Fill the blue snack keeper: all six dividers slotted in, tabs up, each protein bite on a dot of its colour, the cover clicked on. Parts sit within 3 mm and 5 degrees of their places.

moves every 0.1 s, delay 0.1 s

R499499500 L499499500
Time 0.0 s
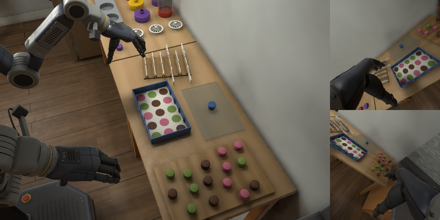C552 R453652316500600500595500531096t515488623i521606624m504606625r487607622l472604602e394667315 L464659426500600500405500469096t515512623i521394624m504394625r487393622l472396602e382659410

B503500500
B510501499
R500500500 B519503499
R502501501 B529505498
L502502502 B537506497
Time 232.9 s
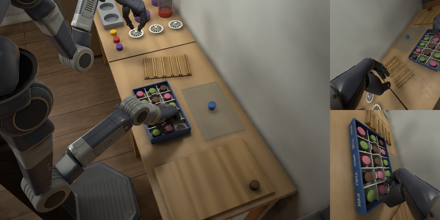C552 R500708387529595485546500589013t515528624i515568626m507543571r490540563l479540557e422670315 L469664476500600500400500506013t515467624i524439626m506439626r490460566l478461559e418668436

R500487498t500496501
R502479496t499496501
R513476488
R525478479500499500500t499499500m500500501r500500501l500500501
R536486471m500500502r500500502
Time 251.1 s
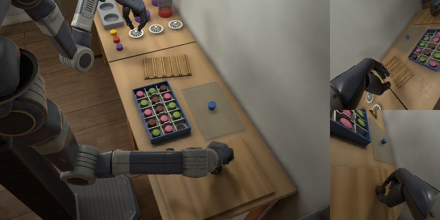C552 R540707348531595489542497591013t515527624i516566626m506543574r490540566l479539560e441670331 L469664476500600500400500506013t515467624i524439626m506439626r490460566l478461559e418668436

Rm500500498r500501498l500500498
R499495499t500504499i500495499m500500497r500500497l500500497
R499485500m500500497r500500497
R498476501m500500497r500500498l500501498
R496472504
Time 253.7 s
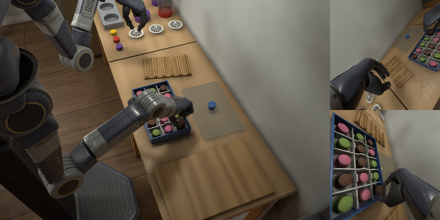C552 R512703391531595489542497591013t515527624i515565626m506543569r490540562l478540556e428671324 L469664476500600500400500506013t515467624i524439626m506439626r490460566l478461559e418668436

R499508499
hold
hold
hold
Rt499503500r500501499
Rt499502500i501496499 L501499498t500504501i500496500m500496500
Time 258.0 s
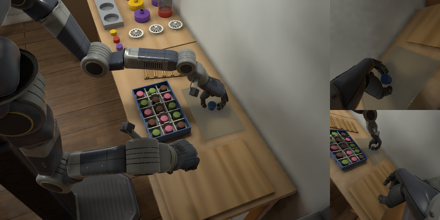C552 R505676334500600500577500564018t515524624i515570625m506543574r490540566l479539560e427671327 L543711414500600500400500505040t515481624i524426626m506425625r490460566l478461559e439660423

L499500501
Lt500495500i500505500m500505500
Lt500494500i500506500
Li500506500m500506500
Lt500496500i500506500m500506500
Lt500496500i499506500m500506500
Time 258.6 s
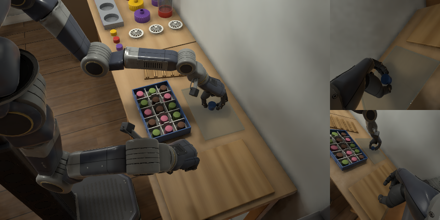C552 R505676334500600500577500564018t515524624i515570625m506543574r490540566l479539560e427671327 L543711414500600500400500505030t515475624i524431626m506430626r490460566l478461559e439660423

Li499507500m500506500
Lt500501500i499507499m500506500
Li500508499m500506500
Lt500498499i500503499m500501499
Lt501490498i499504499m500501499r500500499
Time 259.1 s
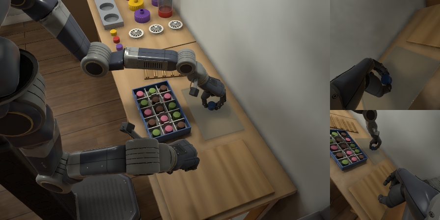C552 R505676334500600500577500564018t515524624i515570625m506543574r490540566l479539560e427671327 L543711414500600500400500505022t515475625i524438626m507438626r490460566l478461559e439660423

Lt501484496i499505498m500503498r500500497l501500497
Lt501482496i499507498m499505498
Lt502484496r500500497
L500499500i499508498r500500497l501499498
L500497500m500505498l501499498
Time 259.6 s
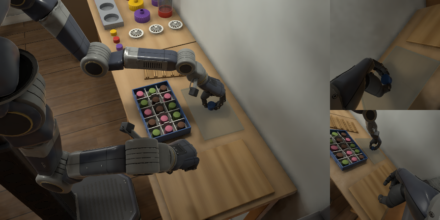C552 R505676334500600500577500564018t515524624i515570625m506543574r490540566l479539560e427671327 L543711414500600500400500505019t515473624i524438626m506439625r490460563l479461557e439660423

L499489500t501485496i498509497r500500497l500500498
L499480500r500500497l500500498
L499475500
L498473500t501486496r500499497l500499498
L490473499500500499500
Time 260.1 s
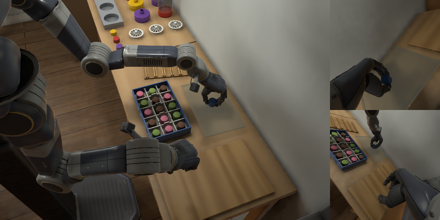C552 R505676334500600500577500564018t515524624i515570625m506543574r490540566l479539560e427671327 L543704414500600500400500505019t515472624i524437626m506439625r491460559l479460553e439660423

L480474498500499499500
L464481498500499499500r499499499l500499499
L451487497499499498500
L444494496
L443498495500499499500r500498499
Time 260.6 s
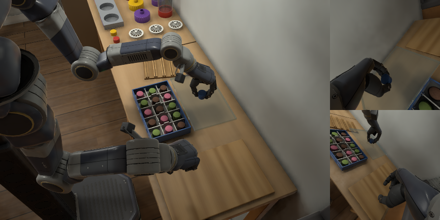C552 R505677334500600500577500564018t515524624i515570625m506543574r490540566l479539560e427671327 L528693413503600500400503503019t515472624i524437626m506439625r490458556l478458551e427666424

L444500495500499499500
L445501496499499499500
L449502496499499499500
L456503496500499499500
L471507497
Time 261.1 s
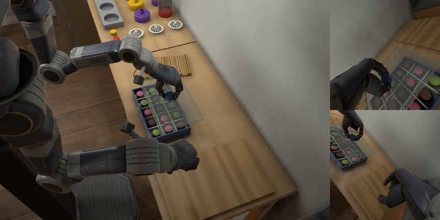C552 R505676334500600500577500564018t515524624i515570625m506543574r490540566l479539560e427671327 L499693411506600499400506501019t515472624i524437626m506439625r490457556l478458551e398671426

L485511499500500500500
L495508500
L499503500
hold
hold
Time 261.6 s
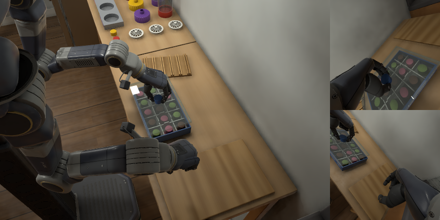C552 R505677334500600500577500564018t515524624i515570625m506543574r490540566l479539560e427671327 L491696411506600499400506501019t515472624i524437626m506439625r490457556l478458551e389670428

hold
hold
L498501499499500498500
L499503499499500497500
L499503499
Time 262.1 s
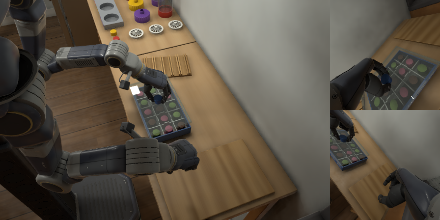C552 R505676334500600500577500564018t515524624i515570625m506543574r490540566l479539560e427671327 L491697411507600498400507501019t515472624i524437626m506439625r490457556l478458551e388669428

L499504500
L499505500
L499506500
L502504498
L505502496
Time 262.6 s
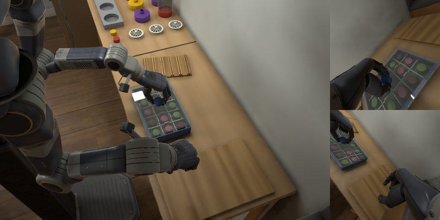C552 R505676334500600500577500564018t515524624i515570625m506543574r490540566l479539560e427671327 L491700410509600498400509501019t515472624i524437626m506439625r490457556l478458551e386669428

L504501497500500501500
L502502499500500503500
L501503499500500503500
L499503500501500503500
L499505500
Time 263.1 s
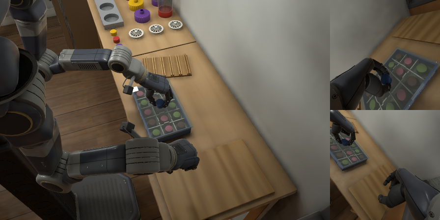C552 R505676334500600500577500564018t515524624i515570625m506543574r490540566l479539560e427671327 L493702410505600498400505501019t514472624i524438626m506439625r490457556l478458551e390670428

L499506500500500501500
L498504500500500501500
hold
L499500499
L499496499
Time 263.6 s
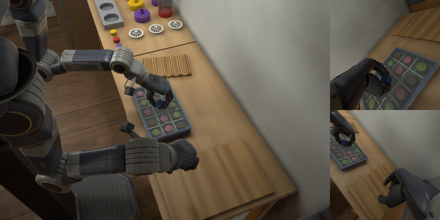C552 R505676334500600500577500564018t515524624i515570625m506543574r490540566l479539560e427670327 L492703410503600499400503501019t514472624i524438626m506439625r490457556l478458551e391670428

hold
L498496499
hold
hold
hold
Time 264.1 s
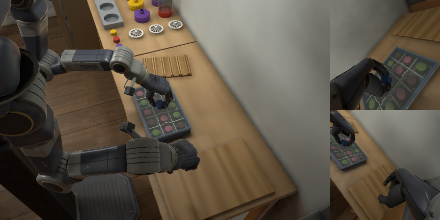C552 R505676334500600500577500564018t515524624i515570625m506543574r490540566l479539560e427671327 L492703410503600499400503501019t514472624i524437626m506439625r490457556l478458551e390670428

L500496500t503486497
L500497500t502490498i499507498m500504498
L500498500t500496499i500502499m500501499
L499499500t499500500i500499500m500499500
Lt500502500i500498500m500497500
Lt500503499i500497500m500496500
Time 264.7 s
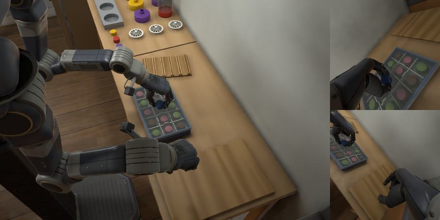C552 R505676334500600500577500564018t515524624i515570625m506543574r490540566l479539560e427671327 L492703409503600499400503501022t515474624i524436626m506438625r490457556l478458551e390670428

L499498500t500503499i500496500m500496500
L499496500t500512500i500487500m500487500r500502504l501502502
L498488500t501513500r500501503l501503503
L498480501t501508500r500502507l500502505
L498471501t501500500r500501504
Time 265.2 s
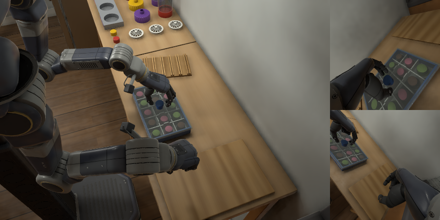C552 R505676334500600500577500564018t515524624i515570625m506543574r490540566l479539560e427671327 L492699409503600499400503501047t515486624i524424626m506424625r490458559l479461554e391670427

L498463503t500497500l500500502
L496455510r500500502l501500502
L493452518
L488458529r500500502
L484468540r500500502l500500502
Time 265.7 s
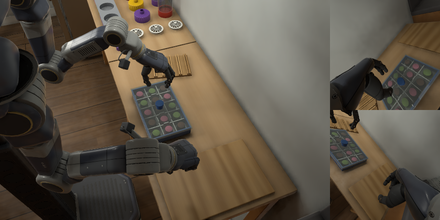C552 R505676334500600500577500564018t515524624i515570625m506543574r490540566l479539560e427671327 L490676415503600499400503501047t515484624i524422626m506423625r490459564l479461558e399671426

L481481549
L480492552r500501501
L481498549
L483499543
L487500533
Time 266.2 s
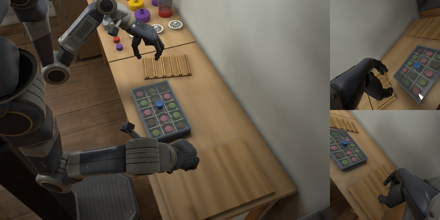C552 R505676334500600500577500564018t515524624i515570625m506543574r490540566l479539560e427671327 L481669441503600499400503501047t515484624i524422626m506423625r490460566l479461559e400671425

L491500521
L495500510
hold
hold
hold
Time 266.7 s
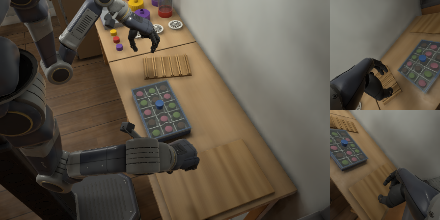C552 R505676334500600500577500564018t515524624i515570625m506543574r490540566l479539560e427671327 L478670450503600499400503501047t515484624i524422626m506423625r490460566l479461559e402671425

hold
hold
hold
L499499500
hold
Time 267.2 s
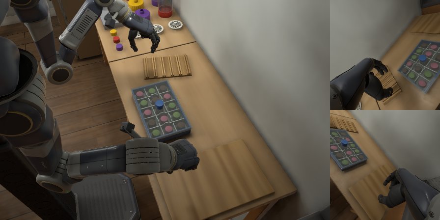C552 R505676334500600500577500564018t515524624i515570625m506543574r490540566l479539560e427671327 L478670450503600499400503501047t515484624i524422626m506423625r490460566l479461559e402671425

hold
hold
hold
hold
hold
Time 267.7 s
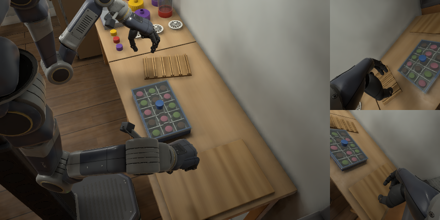C552 R505676334500600500577500564018t515524624i515570625m506543574r490540566l479539560e427671327 L478669450503600499400503501047t515484624i524422626m506423625r490460566l479461559e402671425

done
